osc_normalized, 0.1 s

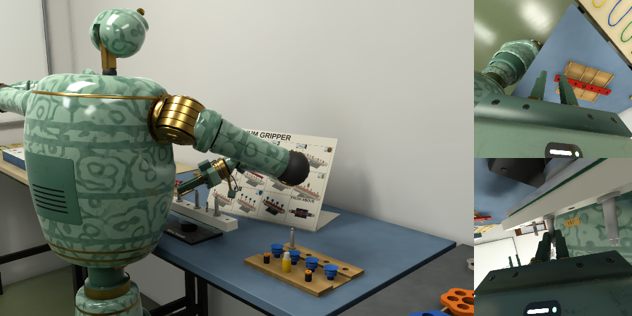R 275 -50 129, -64 66 -39, -72 -69 1, 11. L 289 342 228, -1 0 -100, 99 17 -1, 26. Base. Camera -916 -1044 586, 81 54 -23, 55 -84 -1

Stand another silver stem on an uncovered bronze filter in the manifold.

[0.000, 0.000, 0.000, 0.003, 0.003, 0.001, 0.50, 0.000, 0.000, 0.000, 0.000, 0.000, 0.000, 0.53, 0.000, 0.000, 0.000]
